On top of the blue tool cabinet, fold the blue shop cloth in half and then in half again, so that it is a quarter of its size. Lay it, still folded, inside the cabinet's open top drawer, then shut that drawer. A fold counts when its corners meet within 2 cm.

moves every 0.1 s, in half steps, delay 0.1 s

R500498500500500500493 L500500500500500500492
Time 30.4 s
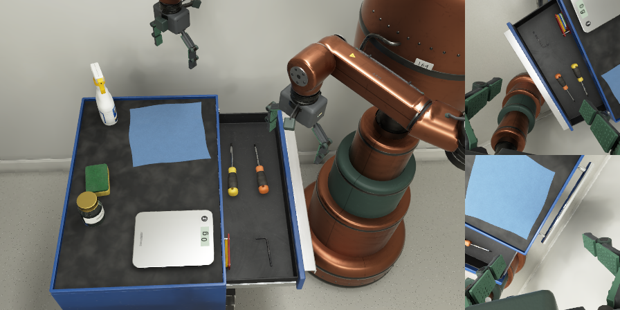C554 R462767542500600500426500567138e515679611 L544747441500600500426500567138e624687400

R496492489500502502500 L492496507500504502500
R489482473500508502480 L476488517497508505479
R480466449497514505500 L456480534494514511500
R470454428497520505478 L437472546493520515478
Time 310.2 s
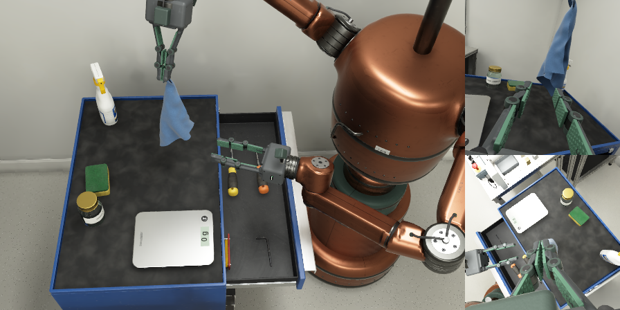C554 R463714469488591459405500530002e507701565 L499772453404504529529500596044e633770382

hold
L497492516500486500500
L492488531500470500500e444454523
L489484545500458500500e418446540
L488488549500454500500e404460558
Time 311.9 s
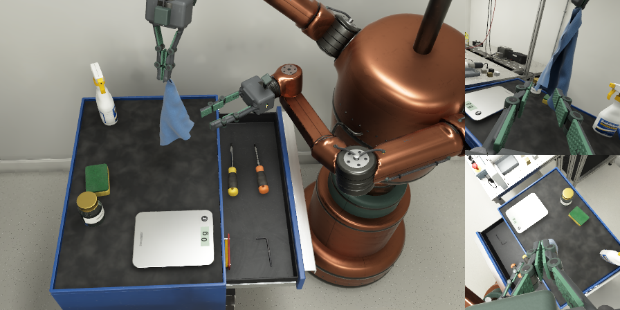C554 R463714470488591459405500530002e507701565 L491764477417504444444500583044e585763435

L481498492
hold
hold
L500498500
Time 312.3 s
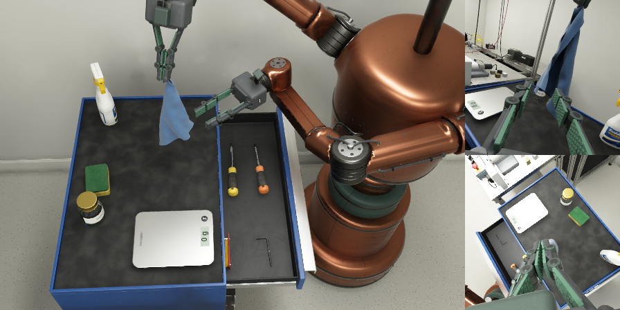C554 R463714469488591459405500530002e507701565 L488764477422504438438500579044e583763441

hold
hold
hold
L491500492
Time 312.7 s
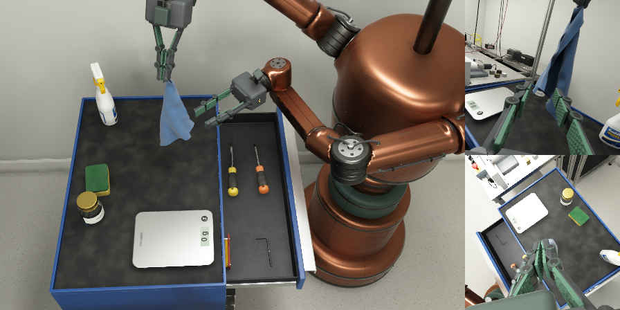C554 R463714470488591459405500530002e507701565 L488763477421504438438500579044e583763441

L481500484e501494494
L474502478e501490494
L472500478
L473500480
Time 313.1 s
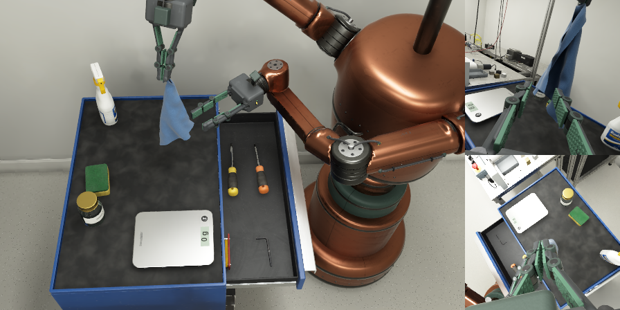C554 R463714470488591459405500530002e507701565 L485764475421504438438500579044e583762440

L477500481
L486500487
hold
hold
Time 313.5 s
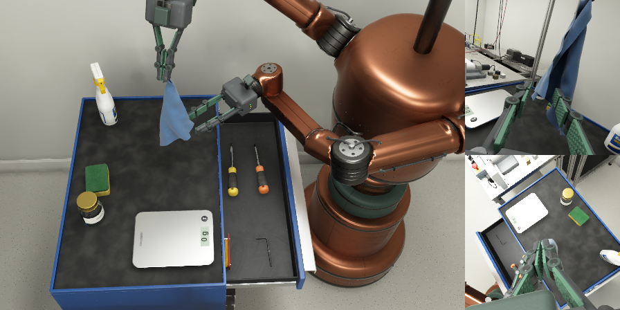C554 R463714470488591459405500530002e507700565 L481764472421504438438500579044e584762440

L502500500500500500486
hold
hold
hold
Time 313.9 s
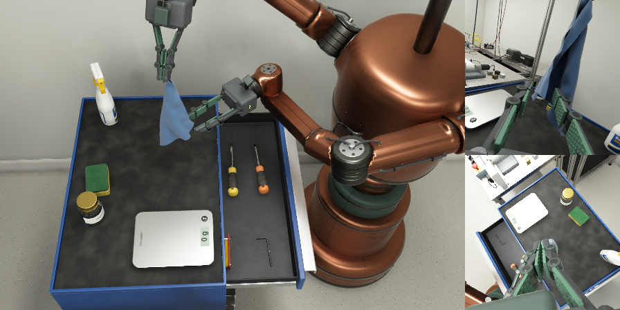C554 R463714470488591459405500530002e507700565 L481764472421504438438500579039e584762440

hold
hold
L500498500500500500486
hold
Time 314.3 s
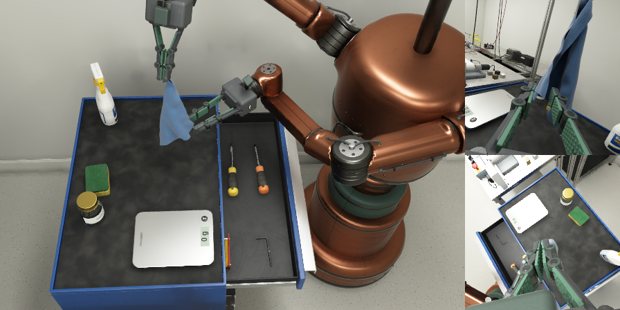C554 R463714470488591459405500530002e507700565 L481764472421504438438500579030e584762440

hold
hold
L502500498500500500491
hold
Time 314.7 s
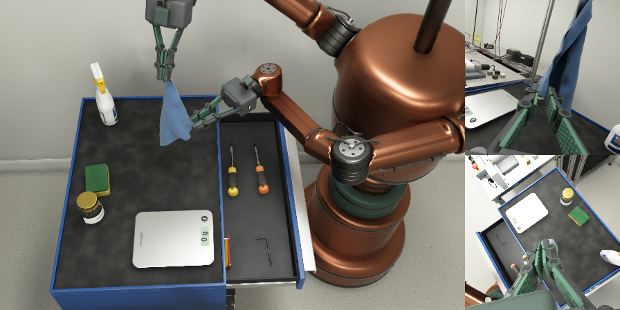C554 R463714470488591459405500530002e507700565 L481764472421504438438500579015e584762440

hold
hold
hold
hold
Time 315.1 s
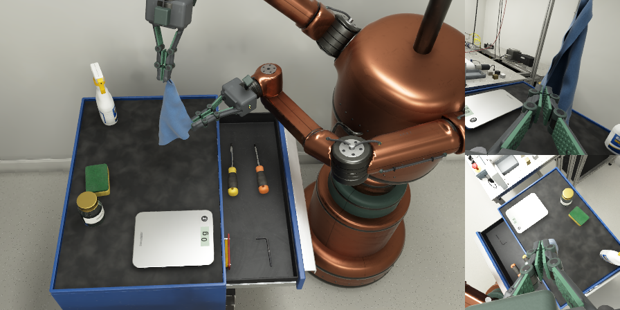C554 R463714470488591459405500530002e507700565 L481764472421504438438500579004e584762440

hold
hold
hold
hold
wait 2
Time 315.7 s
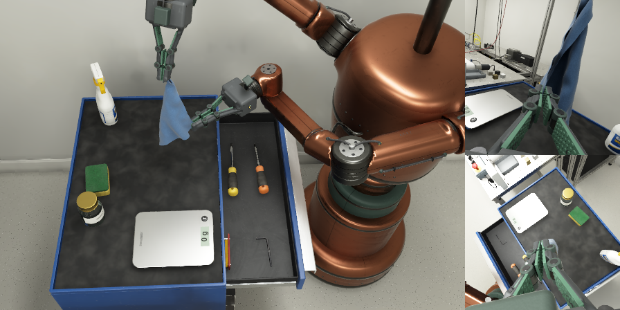C554 R463714470488591459405500530002e507700565 L481764472421504438438500579004e584762440

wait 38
L500498500500500500495
hold
hold
hold
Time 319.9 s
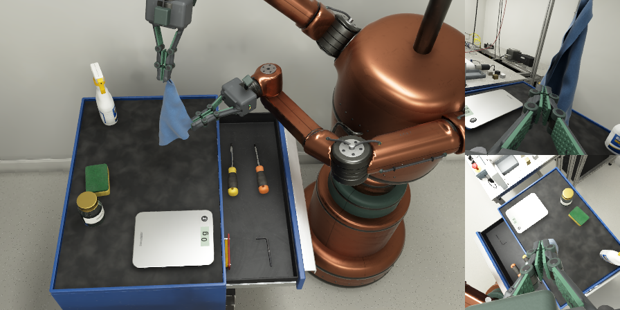C554 R463714470488591459405500530002e507700565 L481764471421504438438500579002e584762440

hold
hold
L504498499500502500500
L513492497503510496500
L524484495506520491500
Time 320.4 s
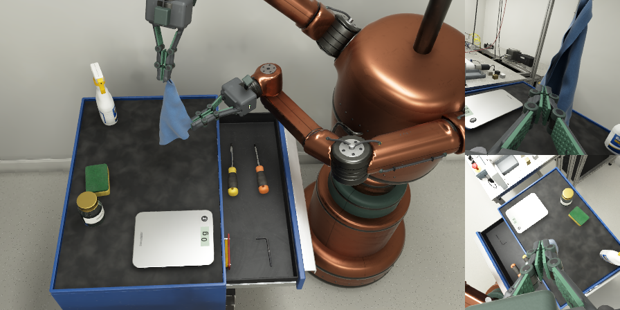C554 R463714470488591459405500530002e507700565 L481764472421504439439500579002e584762440

L532476492507526487500
L536472493507530487500e530482416
L534474493507528487500e530480423
L532476494506526489500
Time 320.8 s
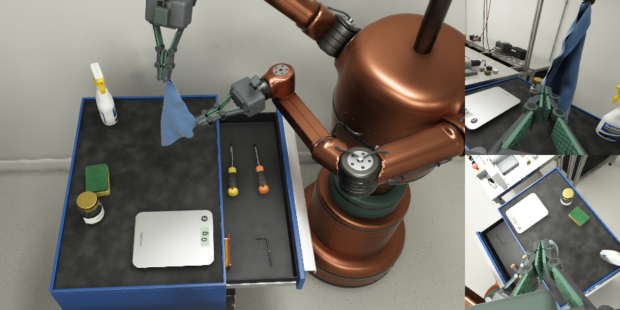C554 R464714469488591459405500530002e507700565 L485761471414511450450501587002e588760428

L521484496506518491500
hold
hold
hold
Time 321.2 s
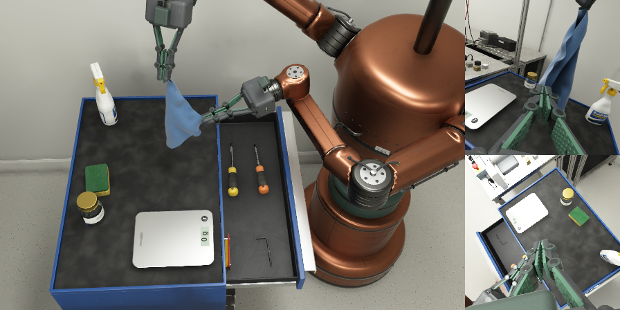C554 R464714469488591459405500530002e507701565 L489758470409517461461500592002e592758419

hold
hold
hold
hold
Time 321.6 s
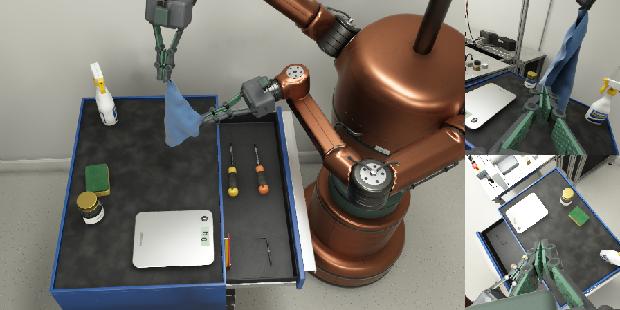C554 R463714469488591459405500530002e507701565 L489758470409517461461500592002e592758419

L502498500
hold
hold
hold
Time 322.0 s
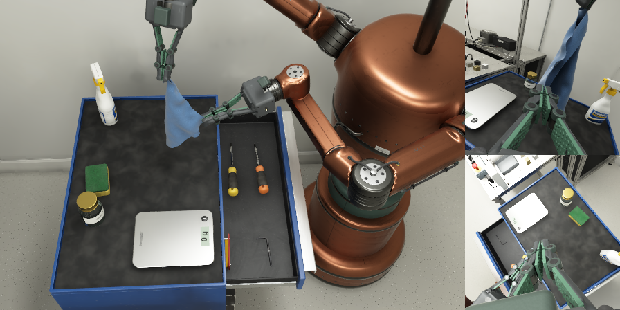C554 R463714470488591459405500530002e507701565 L489758470409517461461500592002e592758419

hold
R499502506500498500500 L503498505500502498500
R495508513502496500500 L501496513501502494500
R489514522 L501494523502504490500
R485518532504496499500 L501492533503506486500
R481524543506494499500 L501490543504508482500
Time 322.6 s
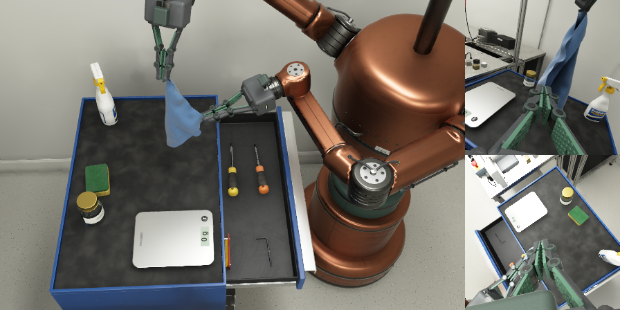C554 R463715471488591460404500528002e506701566 L490757472409520463462500592002e591757420

R477530550506492499500 L500486551504510478500
R474534556508490500500 L500486557505512477500e483468533
R471536559508490500500 L500486559505512475500e482464537
R471536561509492498500 L499486561505512475500
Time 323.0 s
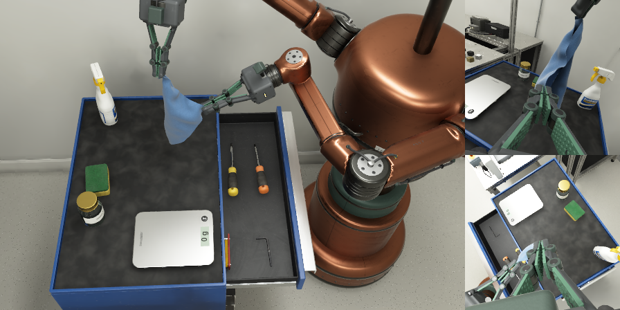C554 R458720479490592463403500524002e506704570 L489755480411532468467502594002e589754425

R471536559509492498500e504512527 L499484561505512475500
R471536561508492500500 L499484561505512475500
R471536559508490500500 L499484563505512475500
R473536562508490500500 L499486561507512475500
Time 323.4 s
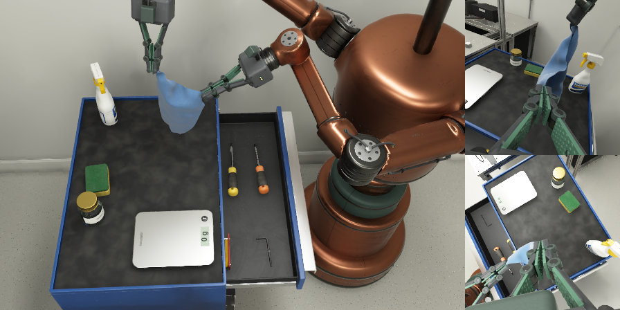C554 R453727490493594466402499519002e506707574 L488753490415546475474504596002e586748432

R471538559509490498500 L499486561507512475500
R471536561509492498500 L499486561505512475500
R471536559508492500500 L499484561505512475500
R473536560510492500500 L498486561505512475500
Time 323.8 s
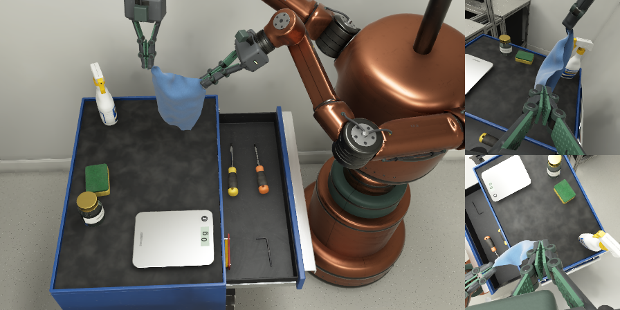C554 R448733500496595470401500513002e506710578 L488751501422560483481503598002e583743441

R473536560510492500500 L498486561505512475500
R474536558508492500500 L498486559505512475500
R474534556508490500500 L498486557505512477500e499458561
R477530550506492499500 L500488551506510481500e502454551
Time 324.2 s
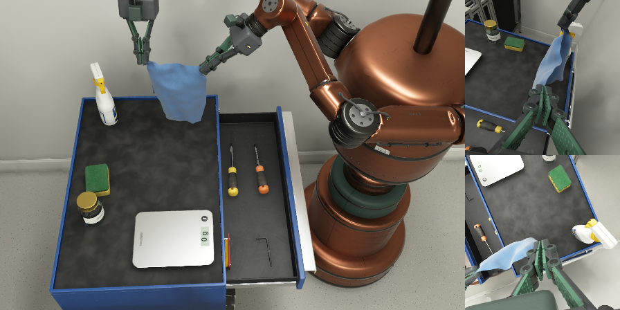C554 R442740510497597475400499508002e506712581 L487748512431572490488503599002e581736452

R479524543506494499500e501504506 L501490543506508483500e506450540
R485518532504496499500e501500504 L502492531505506487500e508460532
R489512522504496501500 L501492523502506490500
hold
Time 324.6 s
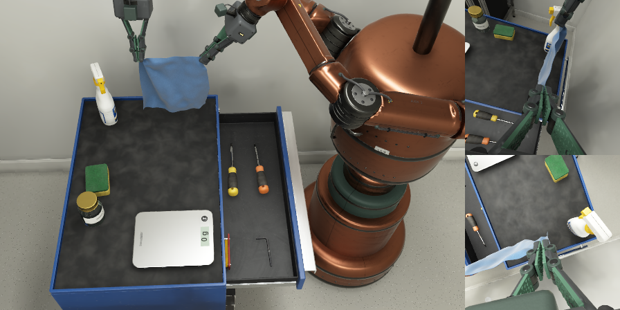C554 R438745518499598478400500504002e506714582 L487747520440580495493501600002e582728461

hold
hold
hold
hold
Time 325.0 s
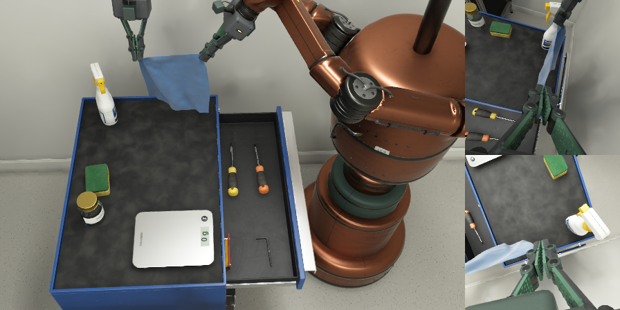C554 R437746520499598479400499503002e506714582 L486747521441581497495500600002e582727463

hold
hold
R504498499
hold
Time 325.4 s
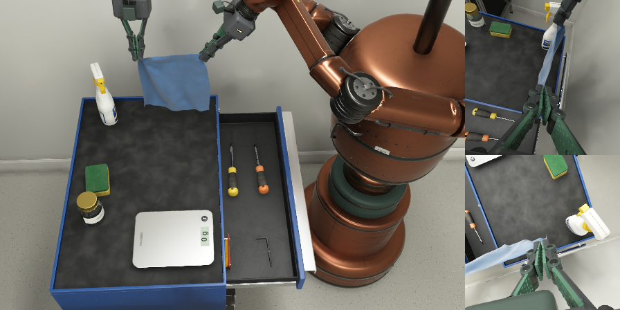C554 R437746520499598479400499503002e506714582 L486746521441581497495500600002e582727463

hold
hold
hold
hold
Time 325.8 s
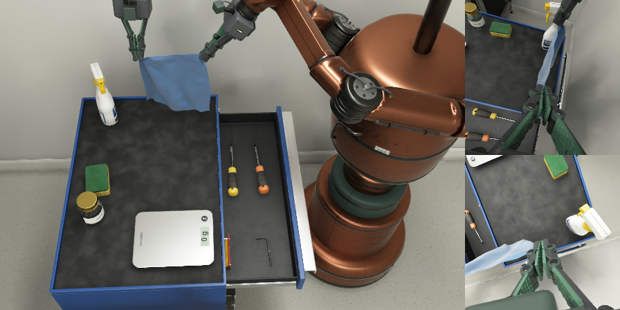C554 R438746520499598479400499503002e506714583 L486746521441581497495500600002e582727463

hold
hold
hold
hold
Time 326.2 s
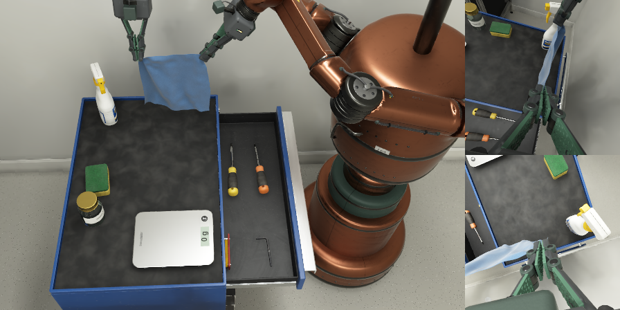C554 R438746520499598479400499503002e506714583 L486746521441581497495500600002e582727463

hold
hold
hold
hold
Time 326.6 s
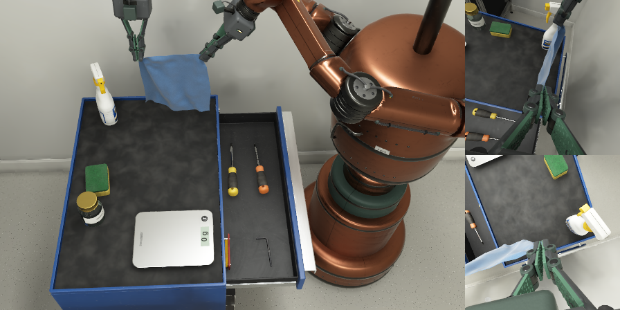C554 R438746520499598479400499503002e506714583 L486746521441581497495500600002e582727463

hold
hold
hold
hold
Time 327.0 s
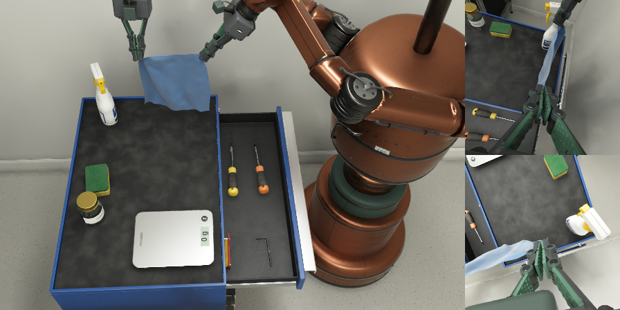C554 R438746520499598479400499503002e506714583 L486746521441581497495500600002e582727463

hold
hold
hold
hold
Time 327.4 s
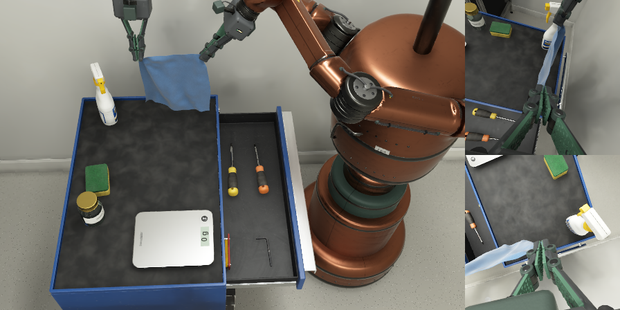C554 R438746520499598479400499503002e506714583 L486746521441581497495500600002e582727463

hold
hold
hold
hold
hold
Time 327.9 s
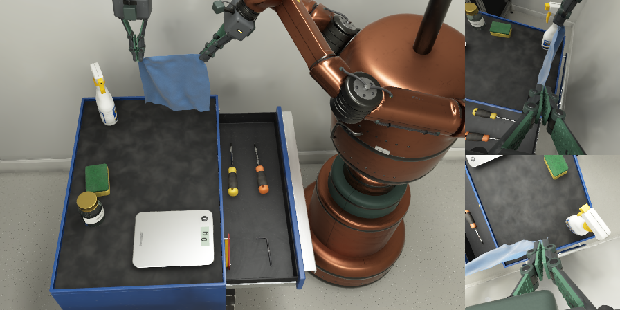C554 R438746520499598479400499503002e506714583 L486746521441581497495500600002e582727463

hold
hold
hold
hold
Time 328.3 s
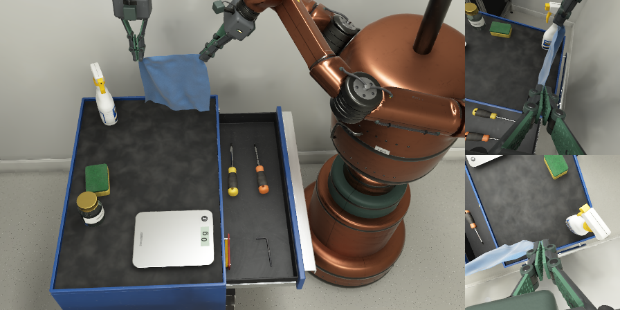C554 R438746520499598479400499503002e506714583 L486746521441581497495500600002e582727463

R500506498 L500508500
R500516498 L500518498
R499532496500500498500 L501532496502500500500
R497542493 L500542492
R495550485 L498548481
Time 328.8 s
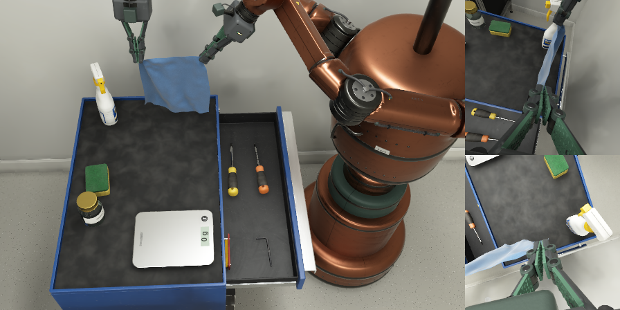C554 R438748519499598480400500503002e506715583 L486749521441581497495500600002e582729462

R495552474498500500500 L496554471500500498500
R495554456 L497552456
R498550442 L497550444500500498500
R499548434500498500500 L499548434500500498500
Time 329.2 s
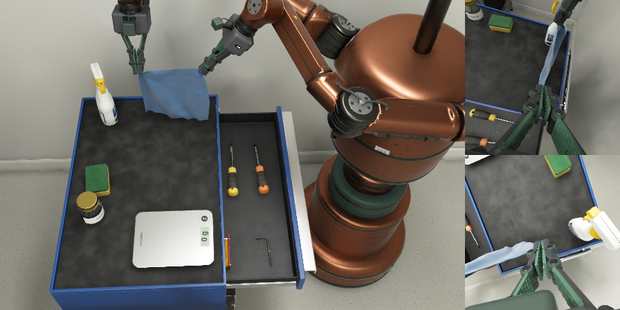C554 R437757515500598479400501503002e505716582 L486758517441581497495500600002e581735456

R504546433 L502548433501500496500
R503546435500498502500 L504546433
R503546435e488498469 L503546435
R503546435 L503546435498500498500
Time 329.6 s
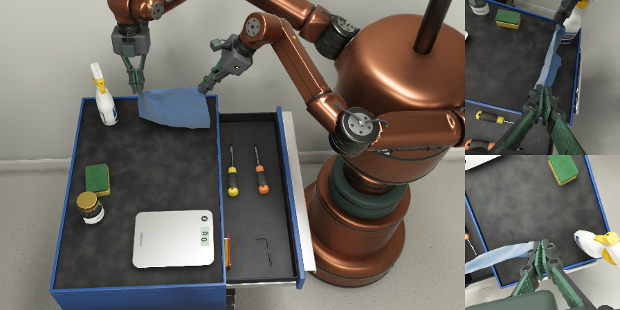C554 R437766504500598479400501502002e502717577 L486766506442582498495499600002e582742446

R505546436498498500500 L503546435
R505548438 L505548438501500496500e515530448
R504550440500498500500 L505550438e515530448
R502552439 L504552440501500496500
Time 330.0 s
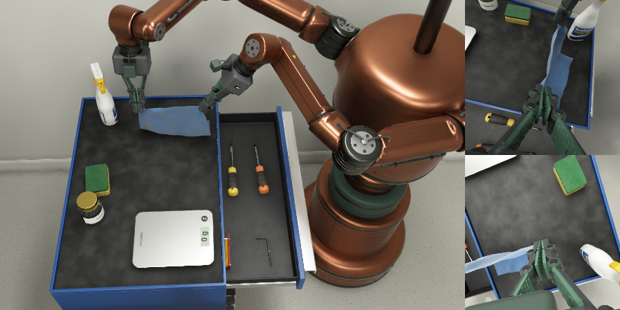C554 R437774493500598479400501501001e500717571 L486775495443582497495500600002e584748436

R502552439500498502500 L502552439
R504554442 L502552441
R504554444 L504554444498500498500
R503556446 L503556446
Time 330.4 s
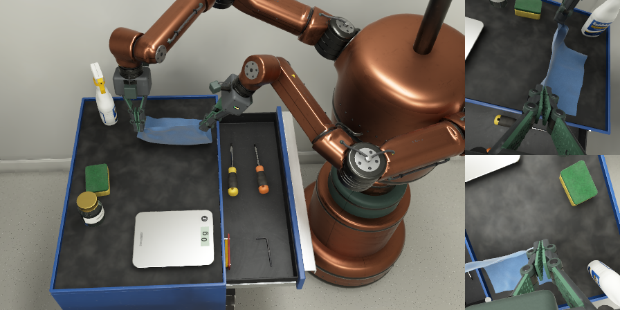C554 R438783483501598479400501500001e497720563 L487784484445583498495499600002e587754428

R503558446500498500500 L503558446500500498500
R503560447e489518457 L503560447500500498500
R502560449e491516457 L503558447
R504558450e491518457 L504558450500500498500
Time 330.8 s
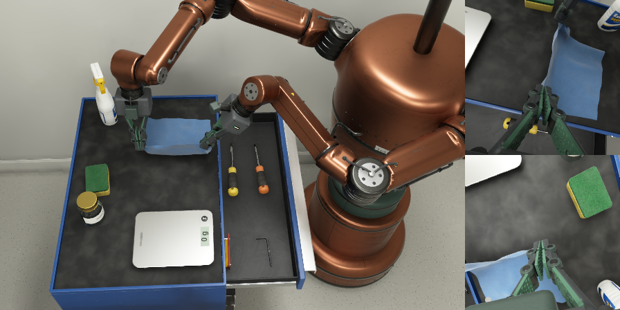C554 R438794473501598479400501500001e495723556 L487794475445584497495500600002e591761422

R504556452498498502500e492518461 L504556452
R503548456 L503548458500500498500
R502538462 L502538462
R502526470 L502526470
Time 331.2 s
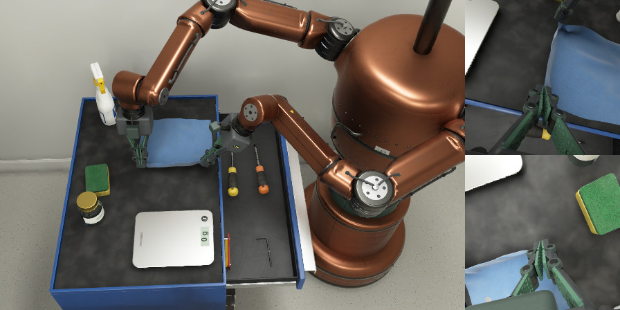C554 R439804465501598479400501499001e493726548 L488804466446584498495499600002e594767417

R501516476 L503518476
hold
L502502492
hold
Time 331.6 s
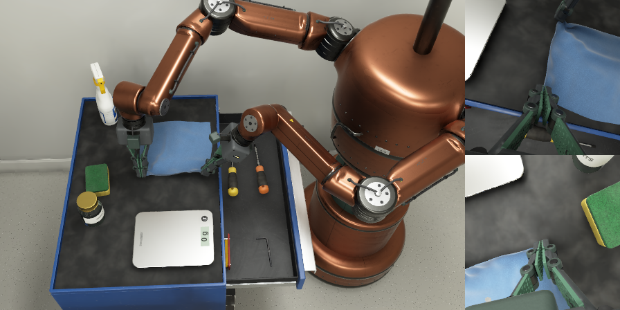C554 R439807460501598479400501498001e493728544 L488808462447585498495500600002e596769415

R502500500
hold
hold
R496502499500500500512 L501502496500500500512
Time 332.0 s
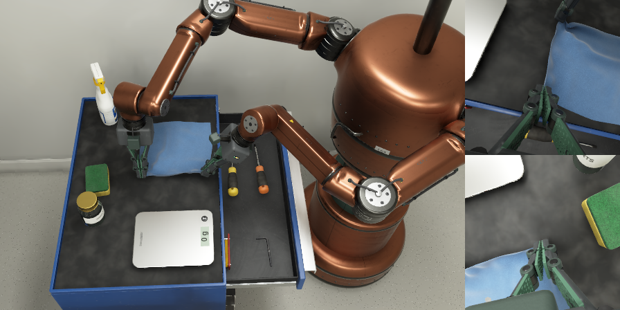C554 R439808460501598479400500499001e493728544 L488808462447585497495500600002e596769414

R492504500500500500528 L500504490500500500528
R486506499 L501506484
R482504498 L503506478
R480502498 L503504476
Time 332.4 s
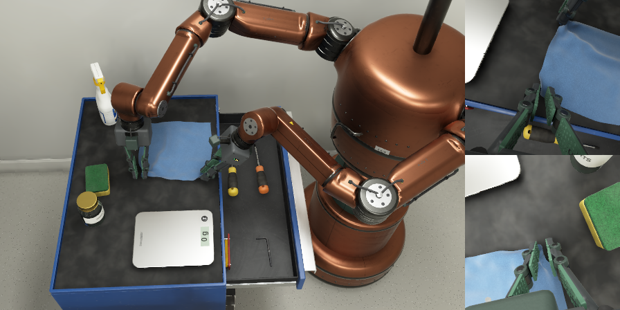C554 R437808460501598479400501499021e493729543 L488808460447585497494500600018e597770414

R482498498 L502500472
R485482501 L502488472
R492462500 L502476472e505478485
R504440501 L501456484
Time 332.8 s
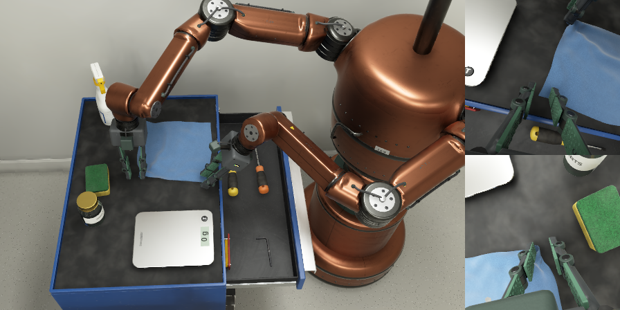C554 R434807460501598479400501499030e492730541 L488808455447585497495500600030e598770411

R516432499 L502444500
R526442501 L501442515
R528458502 L501450523
R520476502 L501468516
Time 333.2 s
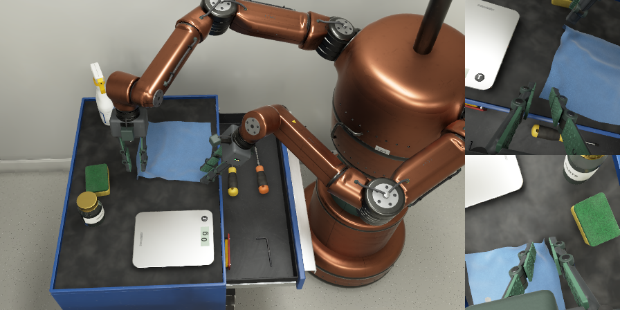C554 R437797460500598478400500499030e493726543 L488799455447585498495500600030e598764411

L500484510
R504496501
hold
hold
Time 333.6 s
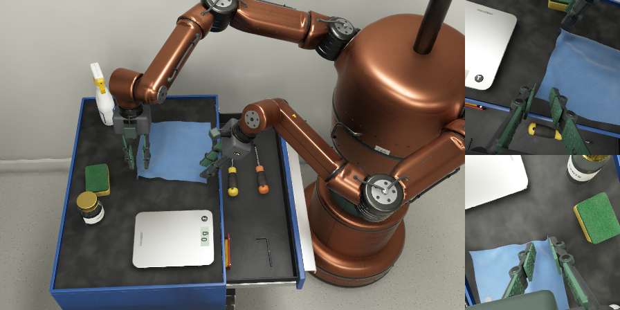C554 R438795460501598479400500499030e494724544 L488796457447585497494500600030e597762412

R505500517504500501500 L494510509
R508502539506500501495e506486530 L486520518
R513504566509500504500 L480532527
R517506585511500504492 L478534528
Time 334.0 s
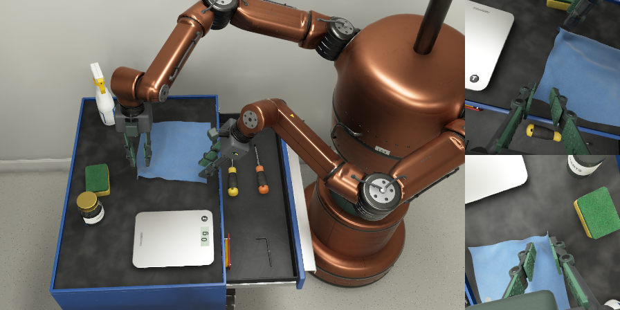C554 R439796464500598481400500499029e494724546 L487799458447585498495500600030e596763413

R520508598513500505500 L483536525
R523508603513500505497 L489534514
R523508605513500505500 L496534507
R523508607515500505496 L500528502500500500500
